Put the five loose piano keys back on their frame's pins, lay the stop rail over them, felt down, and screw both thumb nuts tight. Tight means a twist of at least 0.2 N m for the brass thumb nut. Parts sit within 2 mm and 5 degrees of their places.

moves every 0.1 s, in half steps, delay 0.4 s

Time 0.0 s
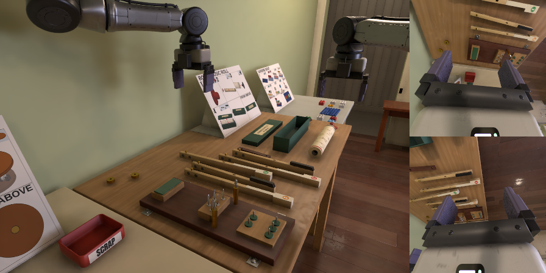C522 R600548444500600500584500446094e623501366 L492541447500600500584500446094e421484408

hold
L500502500
R500498500e502506501 L500506500e500506500
Re504512500 L500514500e500514500
Re506516501 L500520500e500520500
Re506520501 L500524500e500524500
Re507524504 L500530500e500530500
Re509528505 L500536500e500536500
Re509530505 L500538500e500540500
Re508532507 L500540500e500542500
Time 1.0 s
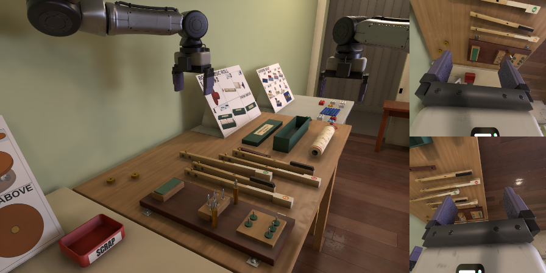C522 R600548444500600500584500446094e624504366 L492544447500600500584500446094e421488408

Re508532507 L500542500e500542500
Re508532507 L500544500e500542500
Re507532508 L500544500e500542500
Re507532508 L500544500e500544500
Re506532510 L500540500e500542500
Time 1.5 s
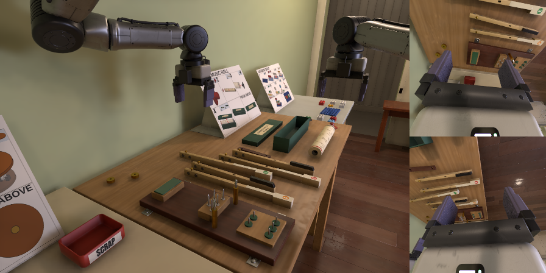C522 R600548444500600500584500446094e626512367 L492554447500600500584500446094e421498408

Re504528509 L500536500e500538500
Re504524509 L500532500e500532500
R500502500e503520506 L500528500e500528500
Re501516505 L500522500e500522500
L500514500e500514500
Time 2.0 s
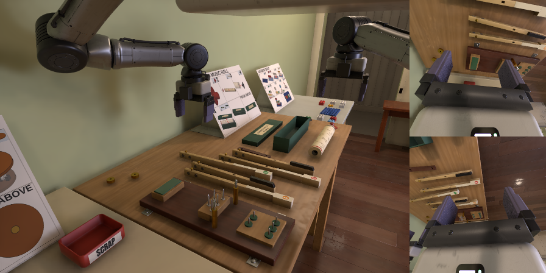C522 R600548444500600500584500446094e628520369 L492565447500600500584500446094e421509408

L500508500e500508500
hold
hold
hold
L504504500500496500460
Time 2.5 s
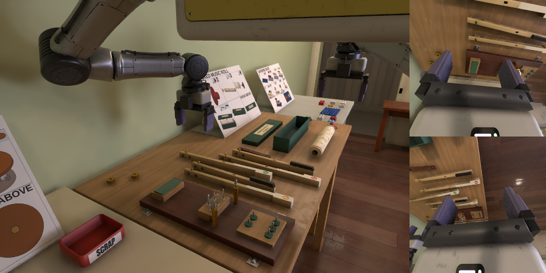C522 R600548444500600500584500446094e628523370 L492571447500600500584500446094e421514408

L511506502500490500460
L521510503500482500460
L529512505500476500500
L534514506500472500460
L536514505500470500460
L536516505500470500460
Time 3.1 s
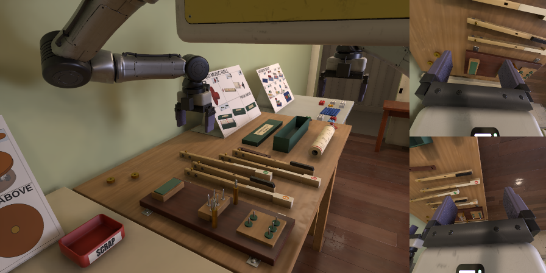C522 R600548444500600500584500446094e628524370 L493571448500600500586500450094e423517408

L536516505500470500462
L535518507500468500500
L535518507500468500500
L536516505500468500500
L536516505500468500500
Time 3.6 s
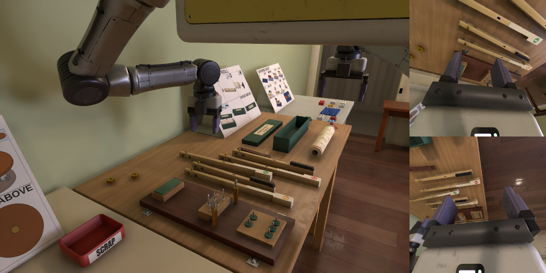C522 R600548444500600500584500446094e628524370 L502575449500600500596500473051e433529407

L536516505500470500500
L536518505502470501500
L538516506502470501500
L536516505500468500500
L535516507501468498500
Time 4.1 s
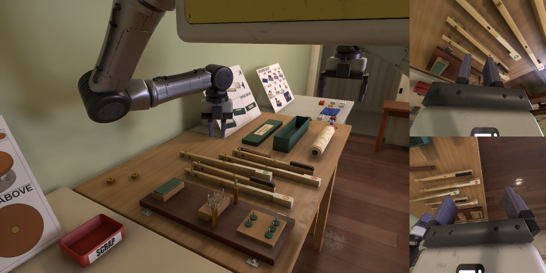C522 R600548444500600500584500446094e628524370 L512580451500600499600500502027e445538406

L535518507501468498500
L536518505500468500500
L538516506500470500500
L535516507500470500500
L535516507500468500500
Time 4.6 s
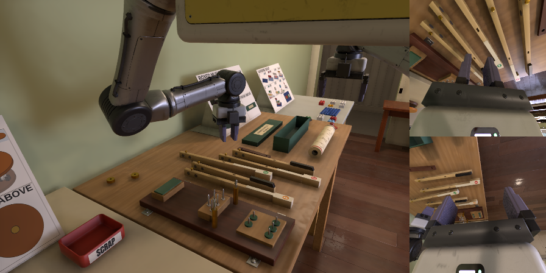C522 R600548444500600500584500446094e628524370 L521584452500600500595500530027e457545404

L536516505500468500500
L538516506500470500500
L538516506502470501500
L536518505502468501500
L535524504500468500500
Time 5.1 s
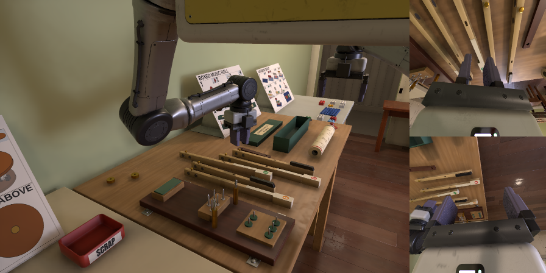C522 R600548444500600500584500446094e628524370 L531588454500600499583500556027e469550402

L528530504500472500500
L517540503500478500500
L506546501501486498500
L501538498501492498500
L498526499502494501500
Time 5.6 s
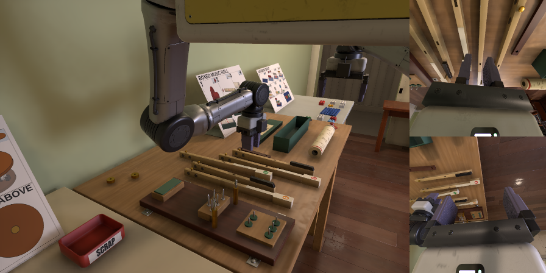C522 R600548444500600500584500446094e628524370 L540594456500600500564500576027e481553400

L500512500
hold
L500500500
hold
hold
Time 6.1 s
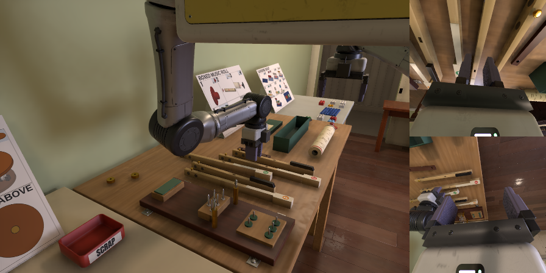C522 R600548444500600500584500446094e628524370 L541603456500600500556500583027e484554398

L500504500
L500508500
L500514500
L500518500
L502522501
L502522501
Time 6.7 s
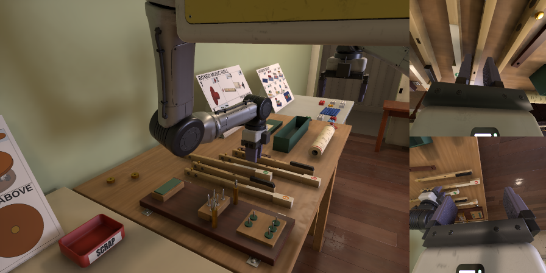C522 R600548444500600500584500446094e628524370 L541604456500600500556500583027e484554397

L500520500
L500516500
L500512500
L502508501
hold
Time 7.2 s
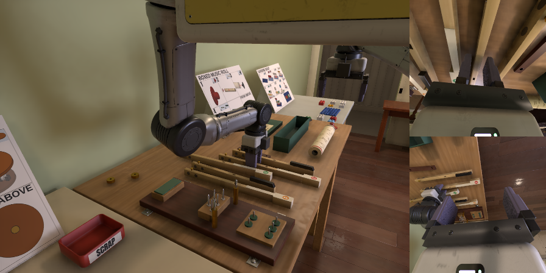C522 R600548444500600500584500446094e628524370 L541609456500600500556500583027e485554397

hold
L500500500500500500494
hold
hold
hold
L500500500500500500494
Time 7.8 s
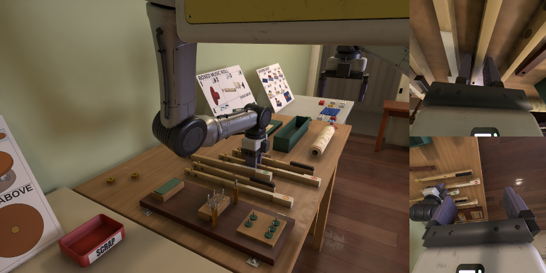C522 R600548444500600500584500446094e628524370 L542611456500600500556500583027e486554397

hold
L500500500500500500495
hold
L500500500500500500496
hold
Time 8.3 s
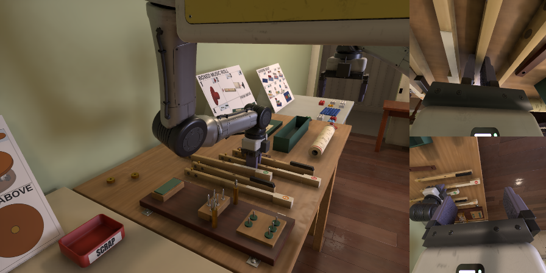C522 R600548444500600500584500446094e628524370 L542611456500600500556500583015e486554397

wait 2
L500488500
L498474499e488498505
L497456498
L494446494
L484444479
R500500500 L473452463498498499500
L459460451
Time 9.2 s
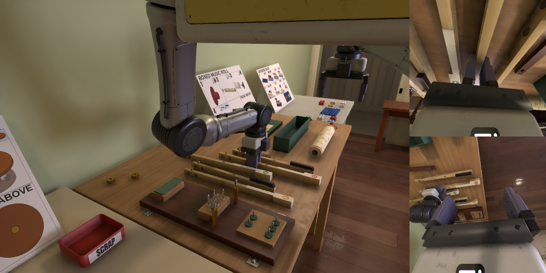C522 R600548444500600500584500446094e628524370 L541607456500600501556500583012e484554398

L453464445
L454468443
L454468443e447496460
L455468442e447492460
L453468442499498502500
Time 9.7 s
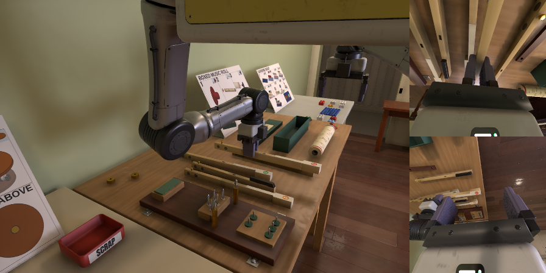C522 R600548444500600500584500446094e628524370 L535594448501600500555499583012e475554390

L454476441
L455484439
L452492435
L450496434500500500500
L451500437e441470442
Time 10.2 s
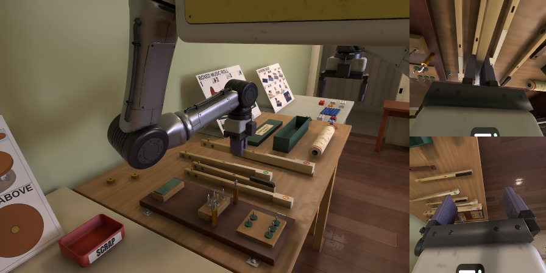C522 R600548444500600500584500446094e628524370 L523586433500600500555500584012e462553378

L451500437e440466444
L449500436e442462441
L450500434e444456437
L450500434
L451500437
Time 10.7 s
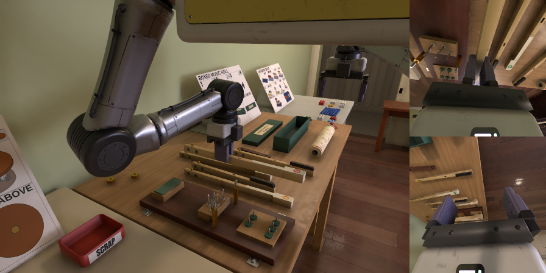C522 R600548444500600500584500446094e628524370 L511584416500600500555500584012e447546362

L454506441
L460512445
L474524464
L488534484
L498532496e499500502
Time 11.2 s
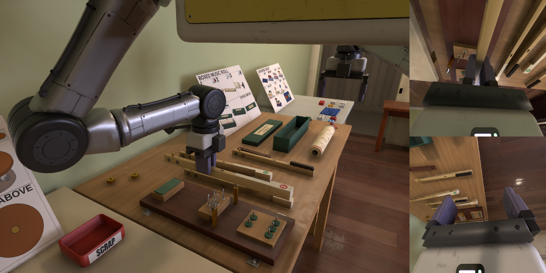C522 R600548444500600500584500446094e628523370 L499584399500600500555500584012e434533346

L501522498
L500512500
L500504500
hold
hold
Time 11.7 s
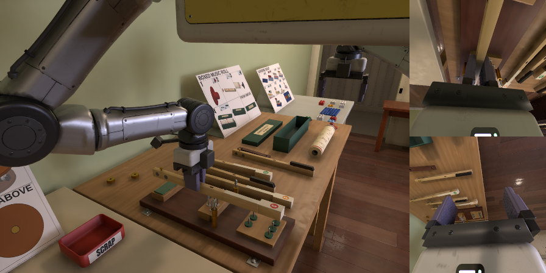C522 R600548444500600500584500446094e628524370 L494591393500600500555500584012e432530342

L500502500
L500504500
L500506500
L500510500
L500512500
L500512500
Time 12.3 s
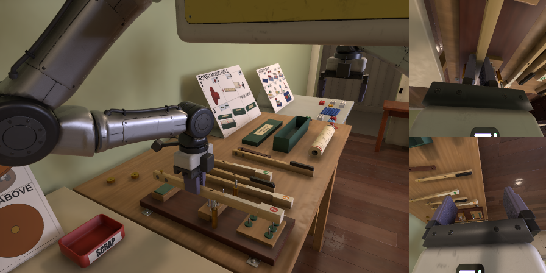C522 R600548444500600500584500446094e628524370 L494592393500600500555500584012e432530342

L500512500
L500514500
L500514500
L500512500
L500510500
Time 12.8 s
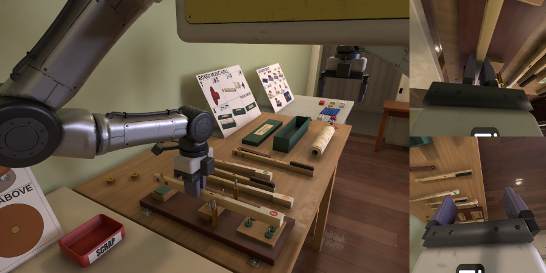C522 R600548444500600500584500446094e628524370 L494595393500600500555500584012e433530342

L500508500
L500506500
hold
hold
L500500500
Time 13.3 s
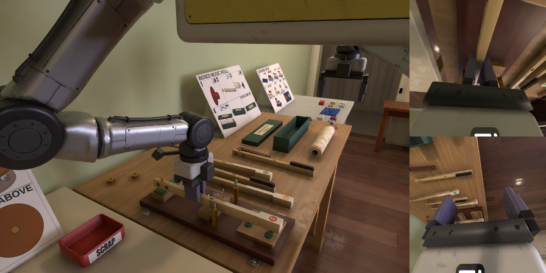C522 R600548444500600500584500446094e628524370 L494599393500600500555500584012e434531342

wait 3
L500502500
L500504500
L500504500
L501504498
L501506498
L500506500
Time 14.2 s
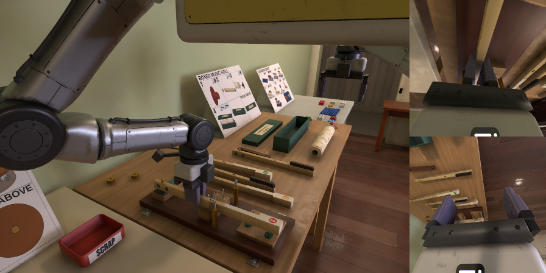C522 R600548444500600500584500446094e628524370 L494599393500600500555500584012e434531342

L500504500
hold
L500504500
hold
hold
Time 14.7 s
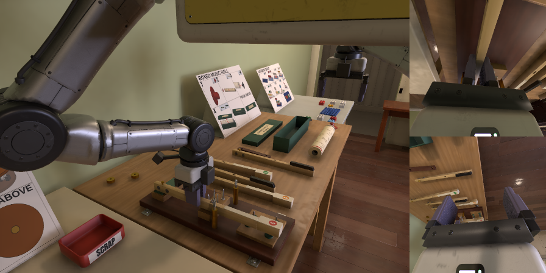C522 R600548444500600500584500446094e628524370 L494601392500600500555500584012e435532342

L500504500500500500514
L500504500500500500509
hold
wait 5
L500488500500500500503
L500474500
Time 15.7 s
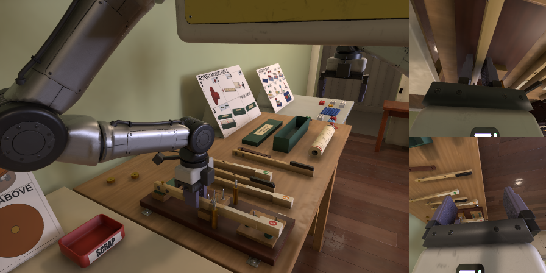C522 R600548444500600500584500446094e628524370 L494601393500600500555500584021e435532342

L502458504
L506450510e490496513
L515458530
L524476551
L531492566500498500500
L536502574
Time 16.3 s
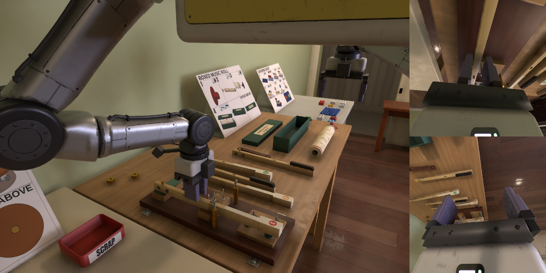C522 R600548444500600500584500446094e628523370 L495594393500600500554500584024e433531342

L536506577
L536506577500498500500e540540570
L536506574
L534510573500498500500
L532524560
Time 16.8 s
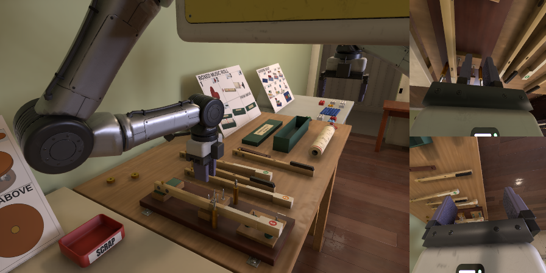C522 R600548444500600500584500446094e628523370 L502591410500600500554500584024e441541355

L527540548
L519548532
L511546520
L507534511
L506522506
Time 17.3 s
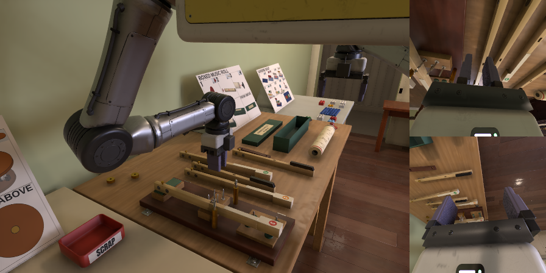C522 R600548444500600500584500446094e628523370 L510596427500600500553500585024e452549370

L502510504
hold
hold
hold
L501504498
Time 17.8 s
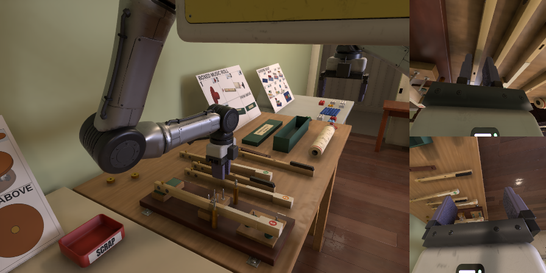C522 R600548444500600500584500446094e628523370 L512604430500600500553500585024e455550372

L500510500
L500518500
L500520500
L500522500
L500520500
L498514499
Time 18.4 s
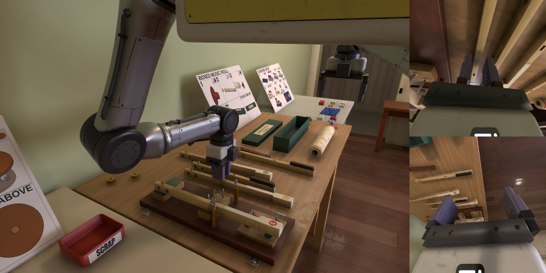C522 R600548444500600500584500446094e628523370 L512606430500600500553500585024e456550372

L498508499
hold
hold
L500500500500498500494
Le495500504
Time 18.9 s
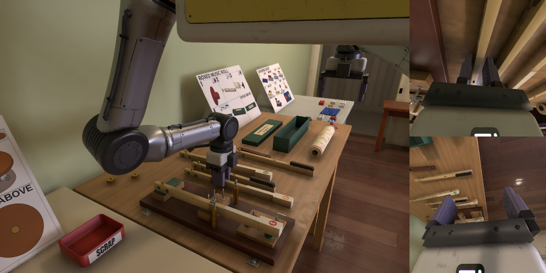C522 R600548444500600500584500446094e628523370 L512610430500600500553500585024e457551372

L500500500500500500500
hold
L499500502500500500494
L500500500
L500500500500500500495
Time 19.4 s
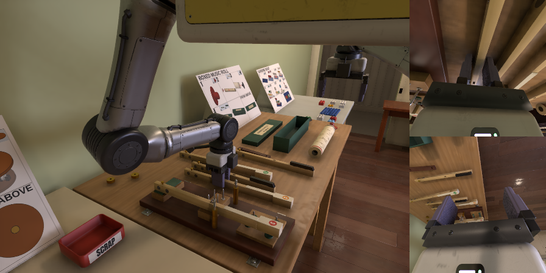C522 R600548444500600500584500446094e628524370 L512611430500600500552500585020e456551372

hold
hold
hold
L500488500500500500496
L500474500
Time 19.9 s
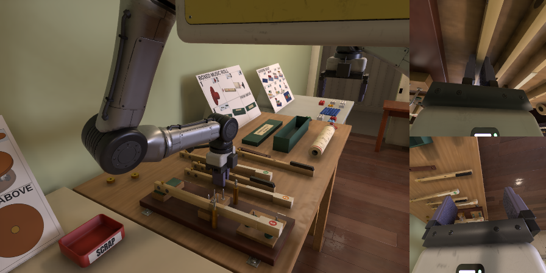C522 R600548444500600500584500446094e628524370 L512611430500600500552500585013e456551372

L499458502
L498446499
L499436495
L496432486500502500500
L492432482500504500500
L487438474500504500500e474486494
L481456461
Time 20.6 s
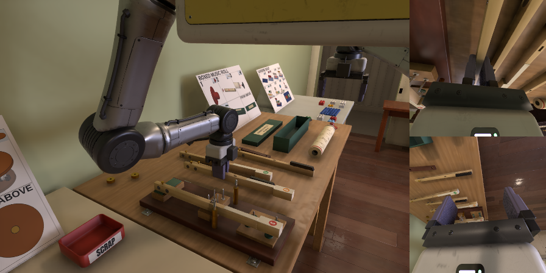C522 R600548444500600500584500446094e628524370 L512601430500600500552500585012e454550372

L476474449497502501500
L472488437
L469496434
L468500433
L468500433e458462441
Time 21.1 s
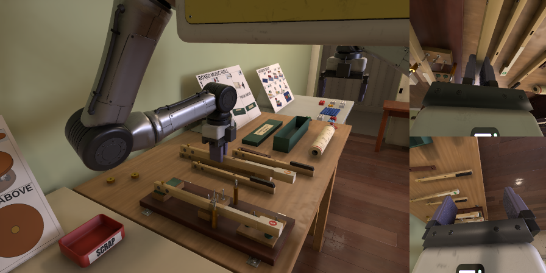C522 R600548444500600500584500446094e628524370 L509586423500600501554499584012e447546367

L469504434e459458444
L471510442e466462450
L483522462
L492530482
L500528496
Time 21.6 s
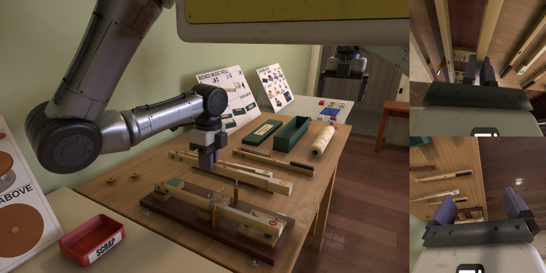C522 R600548444500600500584500446094e628523370 L501585405500600500555500584012e437537352

L500520500
L499510502
hold
L500500500
hold
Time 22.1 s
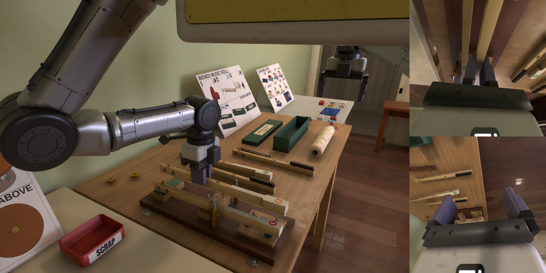C522 R600548444500600500584500446094e628524370 L498591398500600500555500584012e436535347

hold
L500502500
L501502503
L501506503
L499508502
L500510500
L500510500
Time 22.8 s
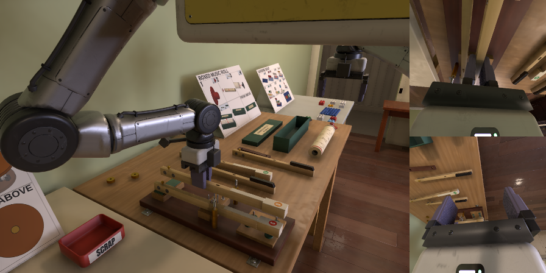C522 R600548444500600500584500446094e628524370 L498592398500600500555500584012e436535347

L500510500
L500510500
L500512500
L500512500
L500510500
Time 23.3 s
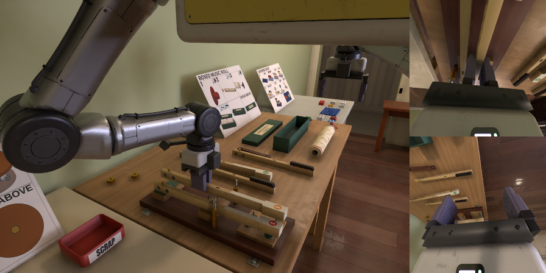C522 R600548444500600500584500446094e628524370 L498595399500600499555501584012e436535347

L500510500
L500512500
L500512500
L500508500
L500506500501502498500
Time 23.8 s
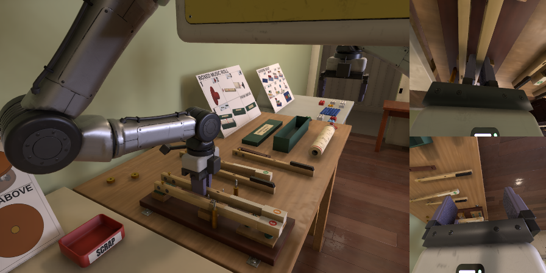C522 R600548444500600500584500446094e628524370 L498598399500600500555500584012e437536347

L500506500
L500504500500500500500
hold
hold
hold
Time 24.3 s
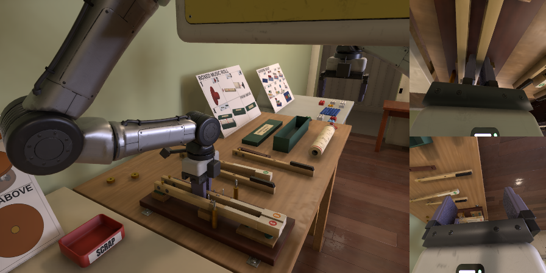C522 R600548444500600500584500446094e628524370 L498600399501600500555500583012e437536347

L500500500500500500515
L500500500500500500505
hold
hold
hold
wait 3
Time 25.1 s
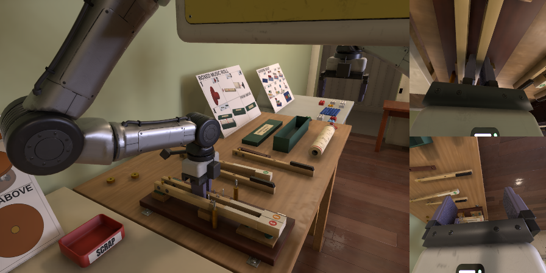C522 R600548444500600500584500446094e628524370 L498600399500600500555500584018e438536347

L500488500
L500474500e491494504
L501458503e489494507
L500452512e491496511
L502462532e499508525
L506478554500498500507e508520542
L509494572e517528554
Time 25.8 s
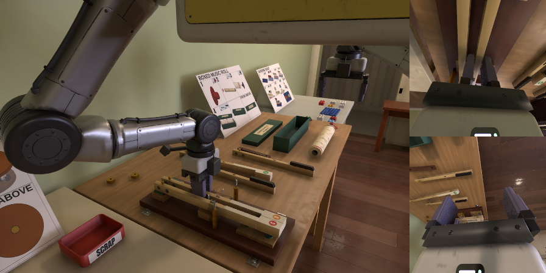C522 R600548444500600500584500446094e628524370 L498596399500600500555500583017e436535347

L509500579500498500500e522528561
L508504581500498500500e523526564
L508504581500498500500e525524565
L509504584502498501500e526522563
L510502582502496501500e527518564
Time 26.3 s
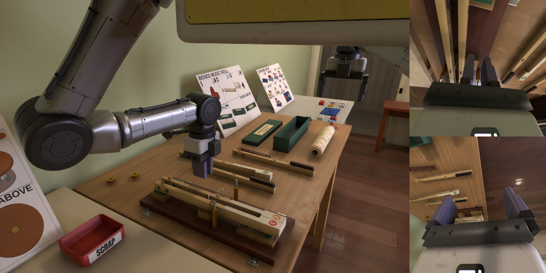C522 R600548444500600500584500446094e628524370 L499590413500600500554500584023e439540358

L508504581
L508504581500498500500
L508506581500498500500
L510506582
L508506581500498500500
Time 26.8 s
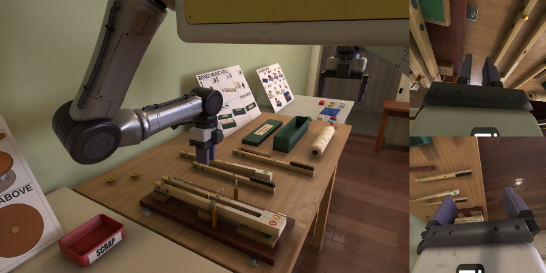C522 R600548444500600500584500446094e628524370 L501591434500600500552500585024e445545375

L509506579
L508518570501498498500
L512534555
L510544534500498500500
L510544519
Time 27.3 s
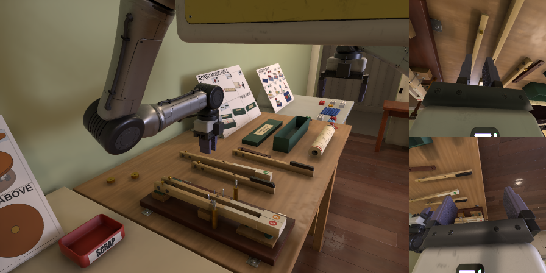C522 R600548444500600500584500446094e628524370 L503593455500600500551500586024e453547391

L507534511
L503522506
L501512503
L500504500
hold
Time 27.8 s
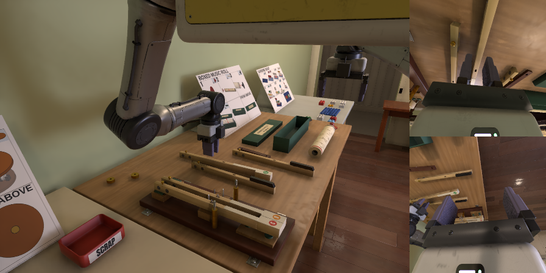C522 R600548444500600500584500446094e628524370 L505603464500600500550500587024e460549397

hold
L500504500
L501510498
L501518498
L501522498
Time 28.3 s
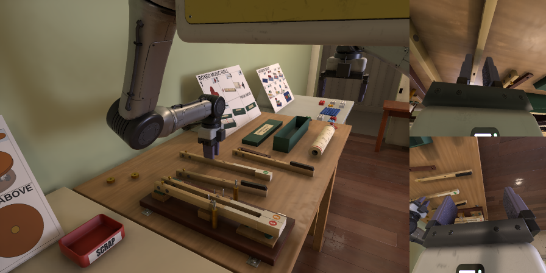C522 R600548444500600500584500446094e628524370 L506604465500600500550500587024e460549397

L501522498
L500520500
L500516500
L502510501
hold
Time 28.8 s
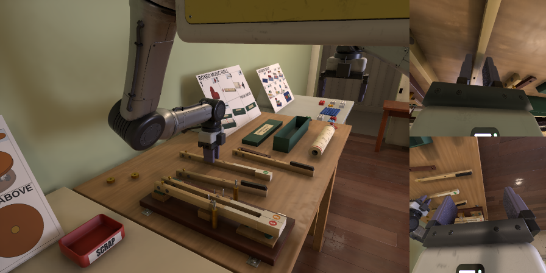C522 R600548444500600500584500446094e628524370 L506608464500600500549500587024e462549397

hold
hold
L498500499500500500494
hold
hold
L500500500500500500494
